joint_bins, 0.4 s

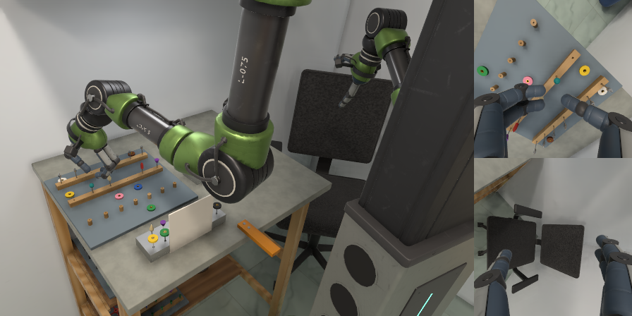R joints 15 -16 141 3 -115 4, 430 -310 260, 73 -20 -65, 61 -23 76, 126, tips 0 -75 146, 12 74 147, -12 74 147. L joints 27 -3 102 -16 -62 -154, 450 436 79, 0 -1 -100, 65 76 0, 21, tips 0 20 129, 12 -18 130, -12 -18 130. Torso joints 784. Base. Camera -324 471 629, 72 -42 -55, -45 -89 9

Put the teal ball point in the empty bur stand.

128 128 128 128 128 128 255 128 128 128 128 128 128 128 128 128 129 128 125 128 131 128 42 128 128 128 128 128 128 128 128 128 128 128 128 128
